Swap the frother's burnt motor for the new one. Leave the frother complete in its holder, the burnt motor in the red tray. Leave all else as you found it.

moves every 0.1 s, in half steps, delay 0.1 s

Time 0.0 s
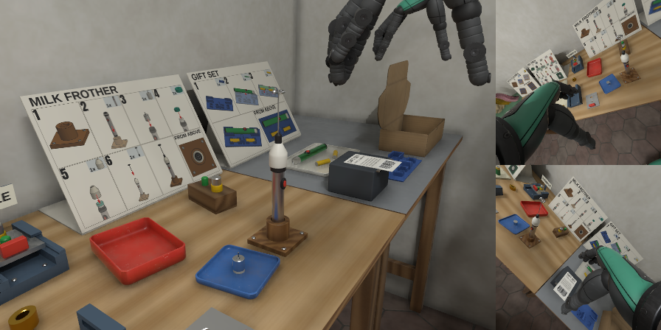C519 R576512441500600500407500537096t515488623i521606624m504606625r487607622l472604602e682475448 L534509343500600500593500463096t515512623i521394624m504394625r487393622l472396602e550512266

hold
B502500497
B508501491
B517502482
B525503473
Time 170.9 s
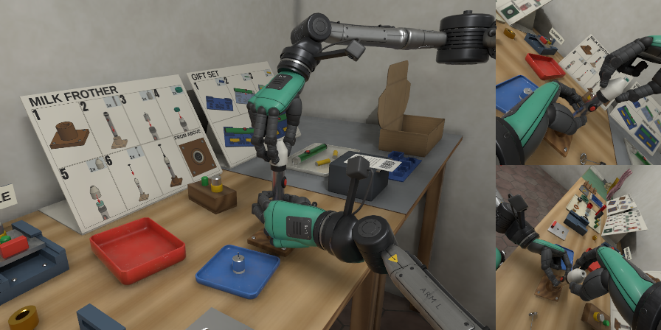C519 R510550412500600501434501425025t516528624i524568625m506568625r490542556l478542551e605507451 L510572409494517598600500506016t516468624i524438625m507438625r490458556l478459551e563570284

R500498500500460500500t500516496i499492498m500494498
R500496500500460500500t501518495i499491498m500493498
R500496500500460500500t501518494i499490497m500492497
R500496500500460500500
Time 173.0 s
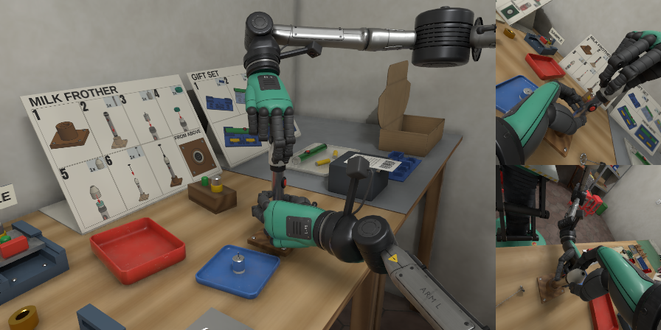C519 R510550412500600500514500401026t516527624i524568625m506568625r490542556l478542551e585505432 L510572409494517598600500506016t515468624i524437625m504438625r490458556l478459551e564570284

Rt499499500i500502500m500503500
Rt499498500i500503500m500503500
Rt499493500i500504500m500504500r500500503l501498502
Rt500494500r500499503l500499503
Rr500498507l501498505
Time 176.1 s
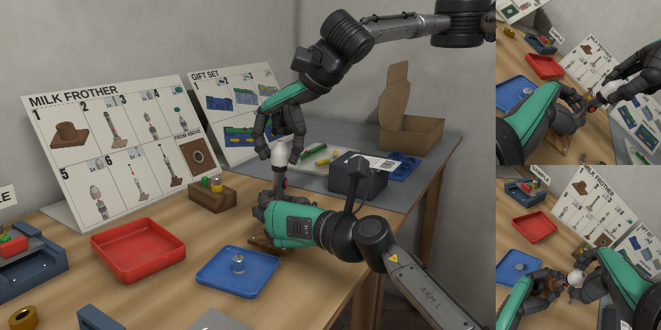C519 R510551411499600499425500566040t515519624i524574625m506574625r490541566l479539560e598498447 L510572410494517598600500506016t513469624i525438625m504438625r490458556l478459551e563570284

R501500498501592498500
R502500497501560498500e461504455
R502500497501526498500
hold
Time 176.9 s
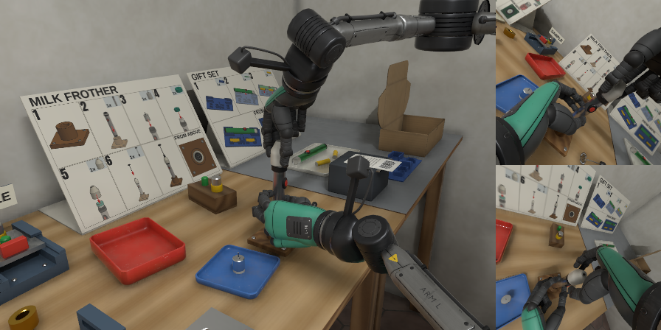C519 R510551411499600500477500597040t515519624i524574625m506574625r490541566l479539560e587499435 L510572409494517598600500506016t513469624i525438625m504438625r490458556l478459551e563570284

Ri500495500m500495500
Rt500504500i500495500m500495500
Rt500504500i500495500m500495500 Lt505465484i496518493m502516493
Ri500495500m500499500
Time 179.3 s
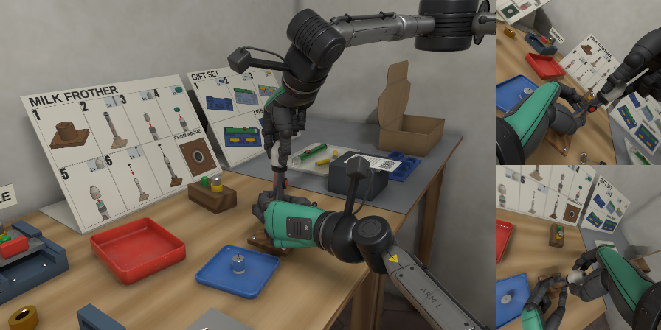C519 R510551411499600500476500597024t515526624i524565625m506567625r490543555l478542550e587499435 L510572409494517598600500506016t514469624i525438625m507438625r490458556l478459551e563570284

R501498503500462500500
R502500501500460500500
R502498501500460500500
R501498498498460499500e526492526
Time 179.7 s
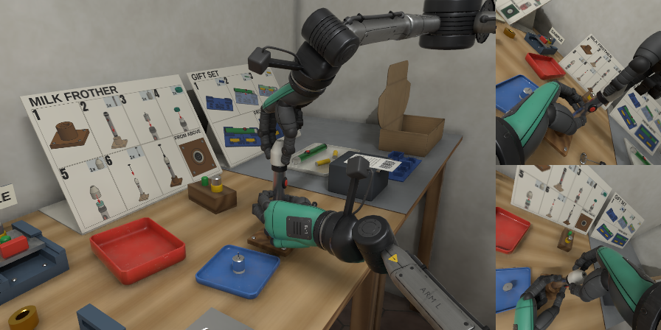C519 R510551411499600500451500587024t515526624i524565625m506567625r490543555l478542550e591498440 L510572409494517598600500506016t515469624i525438625m507438625r490458556l478459551e563570284

R500498500498460499500
R500500500500460500500 Lt506465484
R500500500499460502500
R502498501499462502500
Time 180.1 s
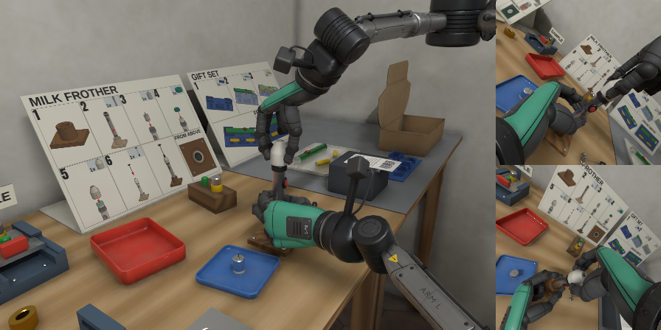C519 R510550411500600500429500570024t515526624i524565625m506566625r490543555l478542550e596497445 L510572409494517598600500506016t515469624i525438625m507438625r490458556l478459551e563570284

R501498503499462502500
R499498502500460500500
R500498500500460500500e526498519
R500498500500460500500
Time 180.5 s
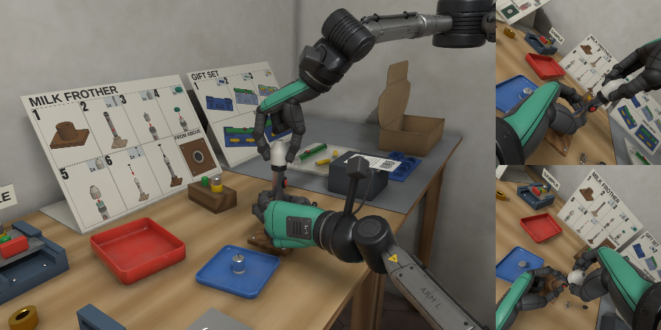C519 R510550411500600500412500548024t515526624i524565625m506566625r490543555l478542550e601498449 L510572410494517598600500506016t515469624i525438625m507438625r490458556l478459551e563570284

R502498501498462499500
R500498500497462501500t500515496m501493497
R500498500499460502500i499493498m501492497
R501498498499460502500t500517496
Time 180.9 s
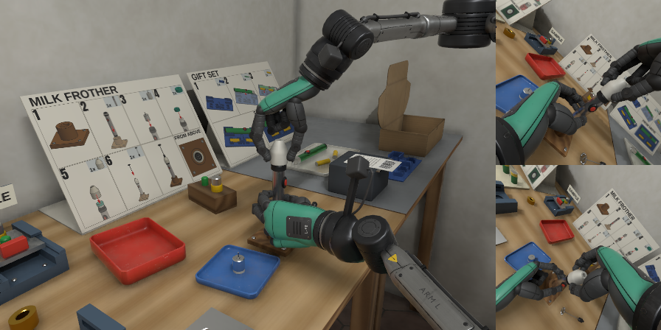C519 R510550411500600499403500523024t515526624i524565625m506566625r490543555l478542550e606499452 L510572410494517598600500506016t515469624i525438625m507438625r490458556l478459551e563570284

R502498501500460500500e516500509
R502498501500462500500
R502498501500462500500
R500498500498460499500t500514496m499493497
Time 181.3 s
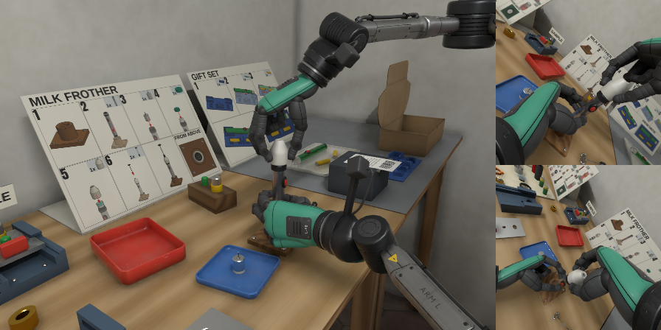C519 R510550411500600500400500495024t515526624i524565625m507567625r490543555l478542550e609499454 L510572410494517598600500506016t515469624i525438625m507438625r490458556l478459551e563570284

R500498500498460499500t500513496i499494498
R499498502499460502500
R500498500499460502500m500493498
R500498500500460500500e493508496
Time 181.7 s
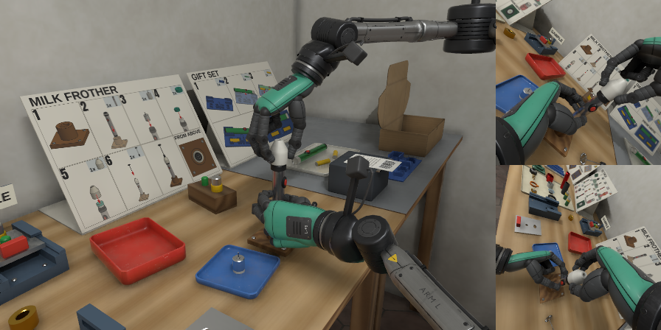C519 R510550411500600499405500468024t515526624i524565625m506566625r490543555l478542550e610502455 L510572409494517598600500506016t516469624i525438625m507438625r490458556l478459551e563570284

R500498500500460500500t500515497
R500498500500460500500t500516496i498493498m500492497
R501498498500460500500t500514497i499494499m500493498
R500498500500460500500
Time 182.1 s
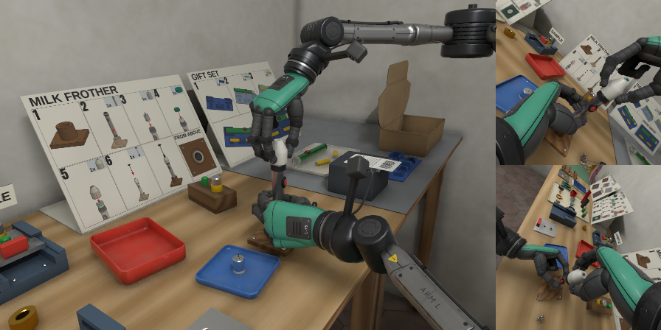C519 R510550411501600499418500443024t515526624i524565625m506567625r490543555l478542550e609504454 L510572409494517598600500506016t516469624i525438625m507438625r490458556l478459551e563570284

R500498500500460500500
R500498500500460500500
R500496500500460500500t500515496m500492497
R500496500500462500500t500514496m500493497e476500482
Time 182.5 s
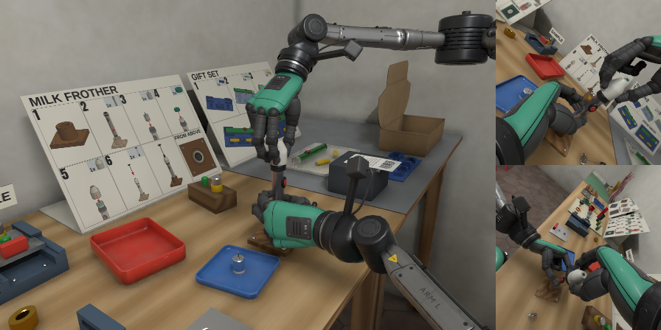C519 R510550411501600499437500423024t515526624i524565625m506567626r490543555l478542550e605507451 L510572409494517598600500506016t516469624i525438625m507438625r490458556l478459551e563570284

R501496498500462500500t500516496i498493498m500492497
R501496498500460500500t500518495i498492498m500491497
R501498498500460500500t501520494i498491497m499490496
R500498500500460500500
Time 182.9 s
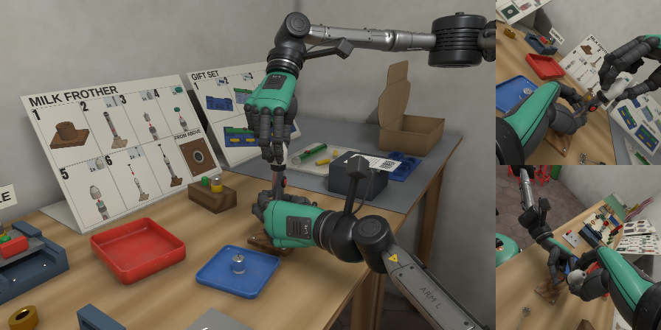C519 R510550411501600499460500408024t515526624i523565626m507567626r490543555l478542550e599508447 L510572409494517598600500506016t516469624i525438625m507438625r490458556l478459551e563570284

R500498500500460500500
R500496500500460500500
R501496498500460500500
R503496499500462500500
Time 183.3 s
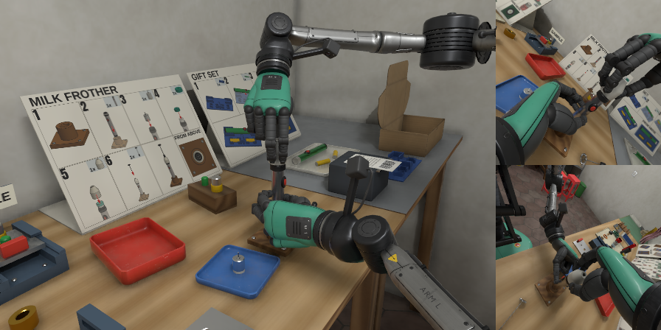C519 R510550412501600499487499401024t516527624i523565625m506566625r490543555l478542550e593508441 L510572409494517598600500506016t516469624i525438625m507438625r490458556l478459551e563570284

R501496498500462500500
R501496498500464500500
R501496498500476500500
Rt499519494
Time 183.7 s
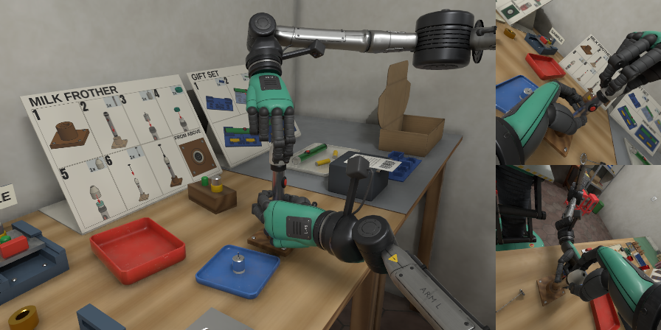C519 R510550411501600499512499401024t516527624i523565625m506566625r490543555l478542550e586506433 L510572409494517598600500506016t516469624i525438625m507438625r490458556l478459551e563570284

R500496500503498499500
hold
hold
hold
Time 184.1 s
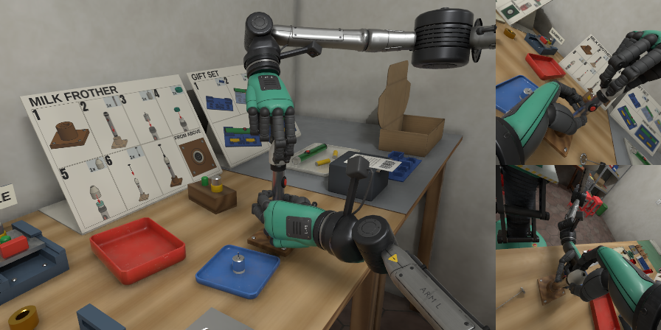C519 R510550411501600500514500401024t515527624i523565625m506566625r490543555l478542550e584506432 L510572409494517598600500506016t516469624i525438625m507438625r490458556l478459551e563570284

R500498500
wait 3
Rt500512497i500495499m500494498
Rt500502500i500499500m500499500
Rt500499500i500501500m500501500
Rt500499500i499502500m500502500 Lt504464483i496518493m498517492
Rt500499500m500502500
Rt500498500i500503500m500503500
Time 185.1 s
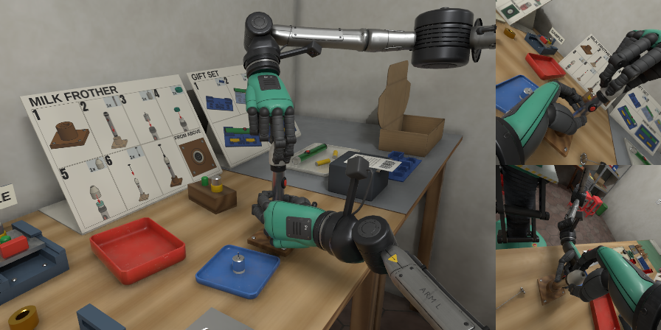C519 R510550411501600500514500401028t515524625i523567626m506568626r490543555l478542550e584506431 L510572409494517598600500506016t515469624i524438625m506438625r490458556l478459551e563570284

Rt500494500i500507500m500506500r500498502l500499502
Rr500499504l500499503
Rt500497500i500504500r500498507l501498506
Rm501501500l501499503
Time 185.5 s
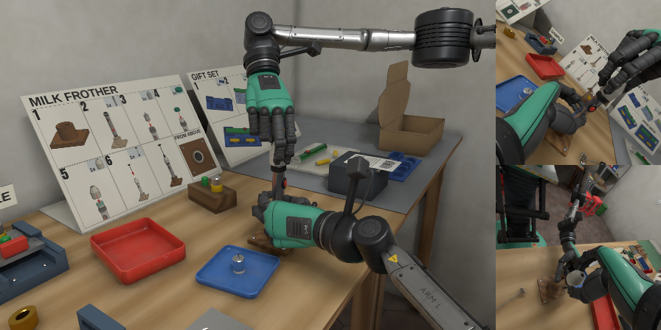C519 R510550411501600500514500401040t515519625i523574626m506574626r490542558l478541553e584506431 L510572409494517598600500506016t514469624i524438625m505438625r490458556l478459551e563570284

Rr500499503
Rr500500502l500500502
Rr500500502
hold
Rr500500502l500500502
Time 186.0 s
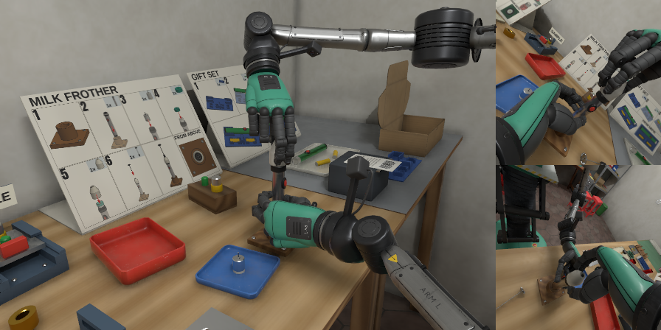C519 R510550411501600500514500401040t515519625i523574626m507574626r490541564l478540557e584506431 L510572409494517598600500506016t514469624i524438625m505438625r490458556l478459551e563570284

hold
R500504500
R500508500501502503500r500499501
R500508500501530503500l501499501
R500502500499566502500
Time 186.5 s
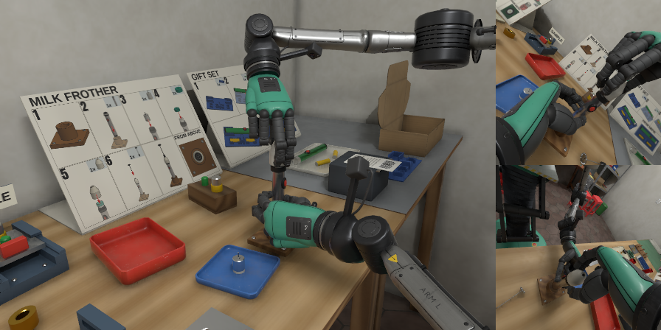C519 R510551411500600500513500401040t515519625i523574626m507574626r490540566l478540559e585506432 L510572409494517598600500506016t514469624i524438625m505438625r490458556l478459551e563570284

R502498501498590499500e580518582
R502498501498598499500
R503498499499598502500
R501498498499598502500e570484551
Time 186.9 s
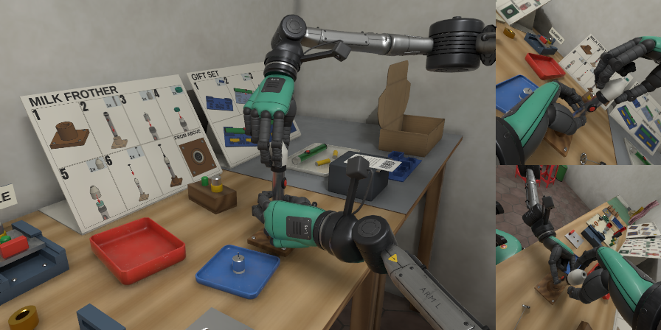C519 R510551411501600500453501411040t515519625i523574626m507574626r490540566l479539560e598509446 L510572410494517598600500506016t514469624i524438625m505438625r490458556l478459551e563570284

R501498498499598502500
R501496498499598502500
R502498497499596502500
R501498498500596500500
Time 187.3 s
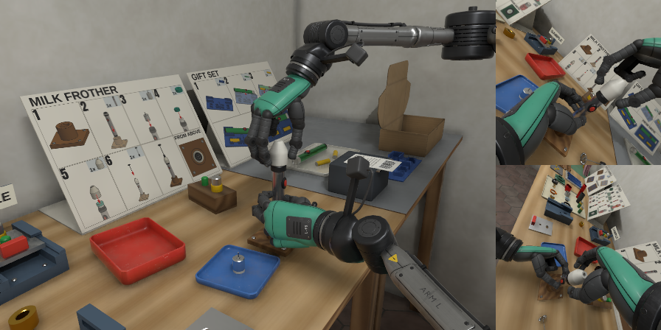C519 R510551411500600500408500460040t515519625i523574626m507574626r490540566l479539560e609505454 L510572410494517598600500506016t514469624i524438625m505438625r490458556l478459551e564570284

R501498498500598500500
R500498500500598500500e469480482
R500498500500598500500
R498498499500598500500
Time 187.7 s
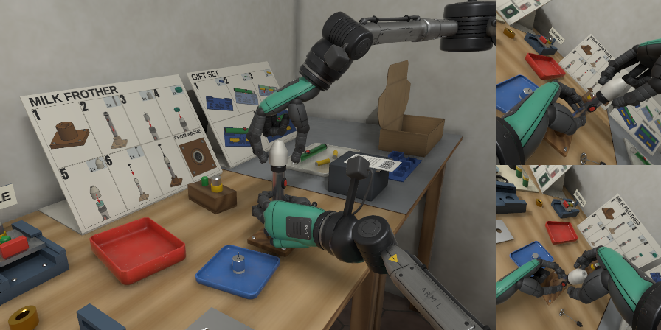C519 R510551411500600499403500526040t515519625i523574626m507574626r490540566l479539560e607501453 L510572409494517598600500506016t514469624i524438625m505438625r490458556l478459551e564570284

R498500499501600498500e435494452
R500500500501598498500
R503500499501598498500
R503500499501596498500e436504434
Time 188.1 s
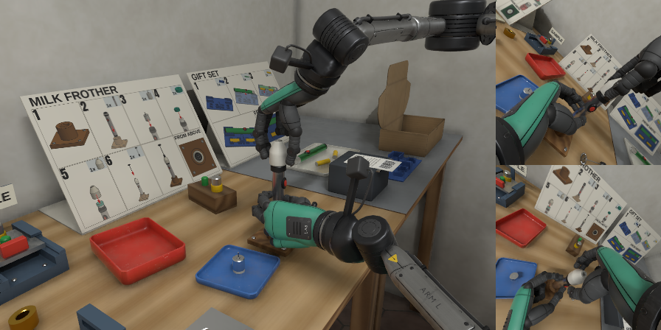C519 R510551411499600498441500581040t515519625i523574626m507574626r490540566l479539560e596499444 L510572409494517598600500506016t514469624i524438625m505438625r490458556l478459551e563570284

R501500498502568497500
R501498498502532497500
hold
hold
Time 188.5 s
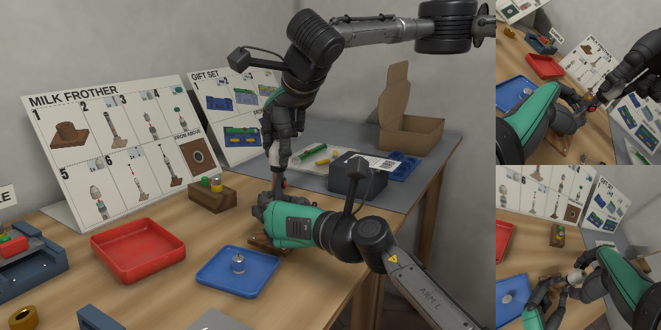C519 R510551411499600500477500597040t515519625i523574626m507574626r490540566l479539560e587500435 L510572409494517598600500506016t514469624i524438625m505438625r490458556l478459551e563570284

hold
Rt500505500i500495500m500495500
Rt500506500m500494500
Ri500494500m500494500
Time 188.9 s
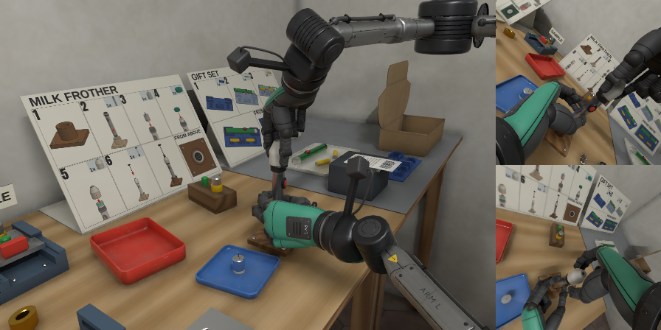C519 R510551411500600500477500597035t515521625i523572626m507572626r490540566l479539560e587500435 L510572409494517598600500506016t514469624i524438625m505438625r490458556l478459551e563570284

Rt500505500i500494500m500494500
Rt500505500i500494500m500494500
Rt500501500i500498500m500499500
Rt500507498i500496499m499497498r500500499l500500499
Rt501515496i499493498m499493497r500500497l500500497
Rt502521494i499490497m499490496
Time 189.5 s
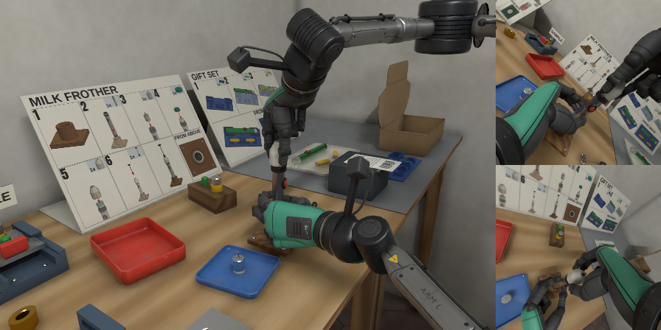C519 R510551411500600500476500597025t515526624i524567626m506567625r490540565l479539559e587500435 L510572409494517598600500506016t514469624i524438625m505438625r490458556l478459551e563570284

Rt502520494r500500497l501500497
Rt502521494i499488497m500489496r500500497l501501497
Rt502520494r500500497
Rr500500497l500500498
Rr500500497l500500498
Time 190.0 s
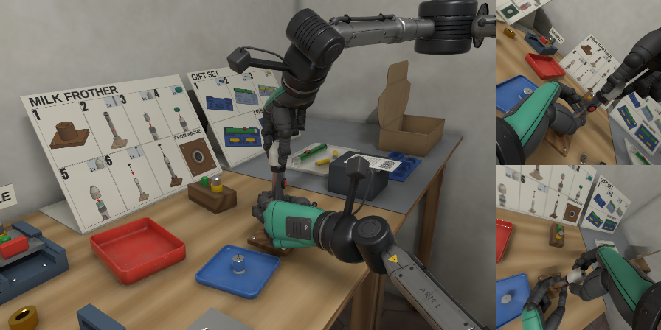C519 R510551411500600500476500597024t515527624i525566626m506566625r491540561l479540555e587500435 L510572409494517598600500506016t514469624i524438625m505438625r490458556l478459551e563570284

hold
Lt505465483i497519492m500516492
Ri497489496r499501498l500501498
hold
hold
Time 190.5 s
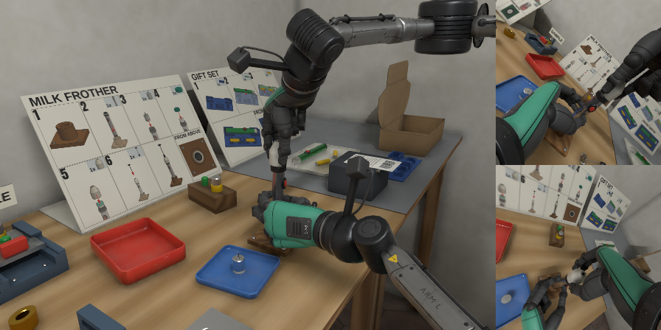C519 R510551411500600500477500597024t515527624i524566626m506566625r490540558l479540552e587500435 L510572409494517598600500506016t514469624i524438625m504438625r490458556l478459551e563570284

Rr500502499l500501499
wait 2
R500500500500484500500
R500500500500470500500
R502498501500462500500
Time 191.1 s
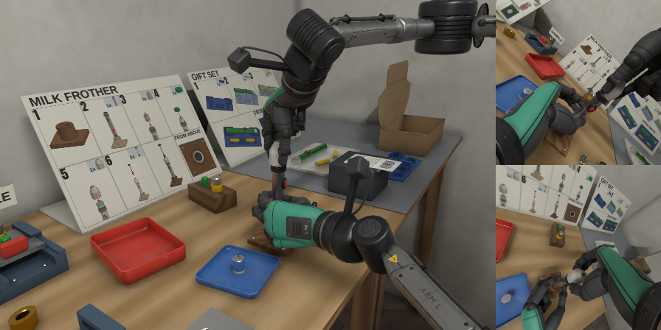C519 R510551411500600500473500596024t515527624i523566625m506566625r490542556l478542551e587500436 L510572409494517598600500506016t514469624i524438625m504438625r490458556l478459551e563570284

R502498501500460500500
R500498500499460502500
R500498500499460502500
R500498500500460500500e526492524
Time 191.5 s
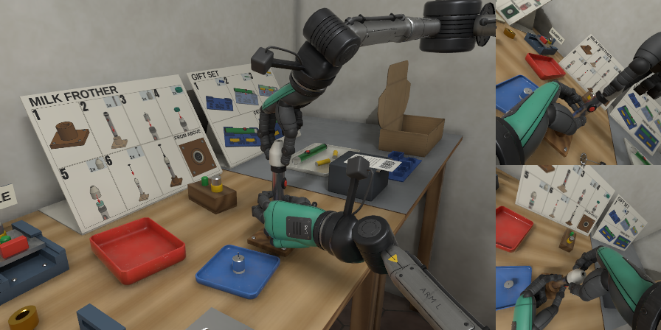C519 R510551411500600500448500585024t516527624i523566625m506565625r490542556l478542551e592500441 L510572409494517598600500506016t514469624i524438625m504438625r490458556l478459551e563570284

R502498501500460500500
R502498501500462500500
R503500499497462501500
R500498500499460502500
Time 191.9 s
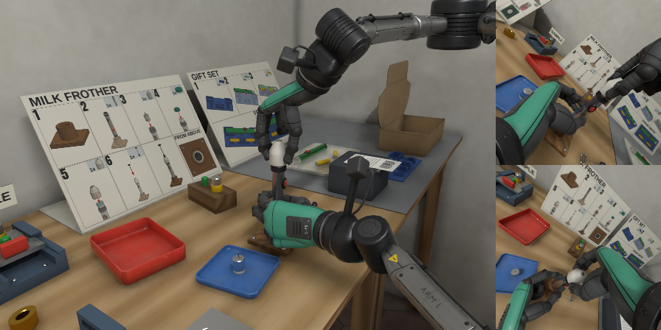C519 R510551411500600500427500568024t516527624i523566625m506565625r490542556l478542551e597499446 L510572409494517598600500506016t514469624i524438625m504438625r490458556l478459551e564570284

R502498501500460500500t500521494m500491497r500501499
R502498501500460500500
R502498501500462500500
R500498500499462502500e523498515
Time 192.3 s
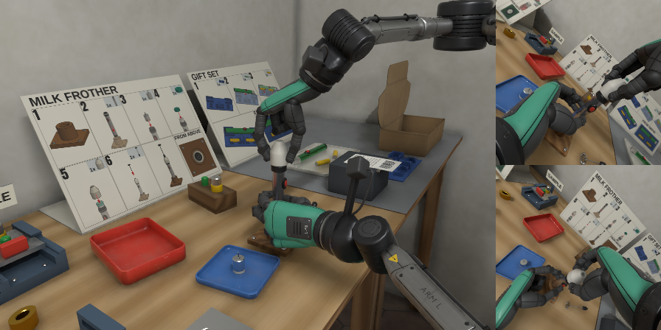C519 R510551411500600500411500545024t516527624i523566625m506565625r490543556l478542551e603500450 L510572409494517598600500506016t514469624i524438625m504438625r490458556l478459551e564570284

R500498500499460502500
R500498500500460500500
R502498501500460500500
R500496500498462499500
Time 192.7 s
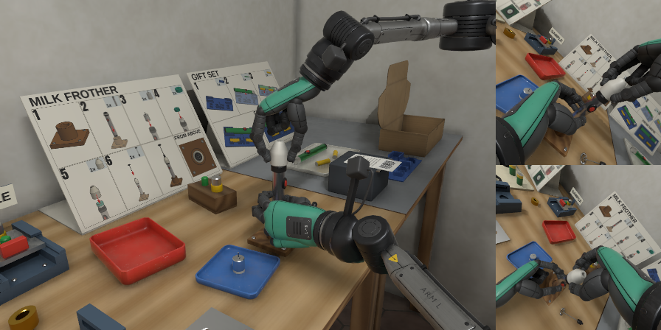C519 R510551411500600500402500519024t516527624i523566625m506566625r490543556l478542551e607500453 L510572409494517598600500506016t514469624i524438625m504438625r490458556l478459551e564570284

R500496500497462501500t499521494
R500496500499460502500
R502498501499460502500
R500498500500460500500e505502503
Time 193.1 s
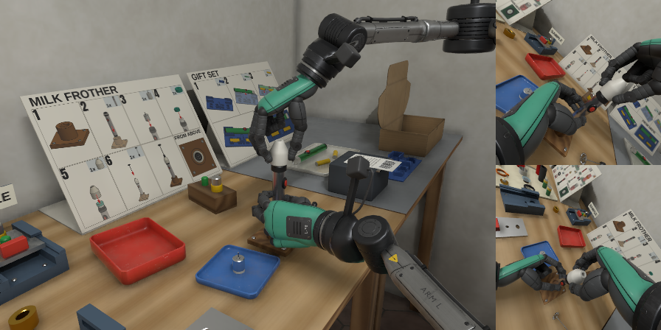C519 R510550411500600499400500492024t515527624i523566625m506566626r490543556l478542551e610502454 L510572409494517598600500506016t514469624i524438625m504438625r490458556l478459551e564570284

R500498500500460500500
R501496498500460500500
R503496499500460500500
R502496501500460500500
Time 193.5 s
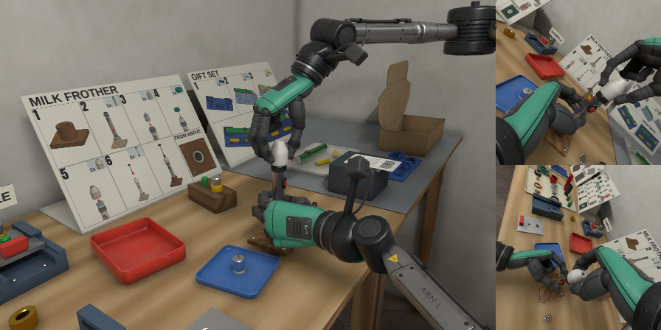C519 R510550411500600499407500464024t515527624i523566625m506566626r490543556l478542551e610503454 L510572409494517598600500506016t514469624i524438625m504438625r490458556l478459551e563570284

R500498500500460500500
R501498498500460500500
R501496498500460500500
R500496500500460500500
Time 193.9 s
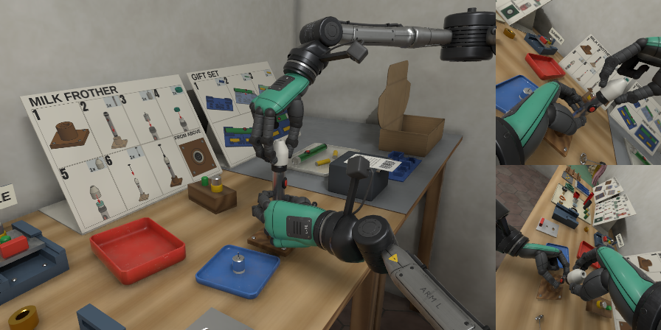C519 R511550411500600500420500440024t515527625i523566625m506566626r490543556l478542551e608506453 L510572409494517598600500506016t514469624i524438625m504438625r490458556l478459551e564570284

R500496500500460500500e480504486
R500496500500462500500
R500496500500462500500 Lt504465484i497519492m501516493
R500496500500460500500
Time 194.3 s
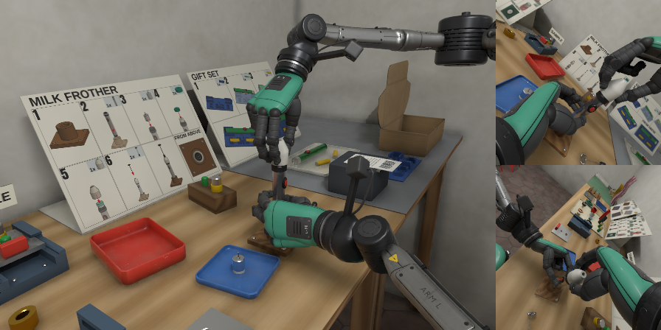C519 R511550411500600500439500421024t514527625i523566625m506566626r490543556l478542551e604508450 L510572409494517598600500506016t514469624i524438625m504438625r490458556l478459551e563570284

R500496500500460500500
R501498498500460500500
R501496498500460500500t502521493i499489497m500490496
R500496500500460500500
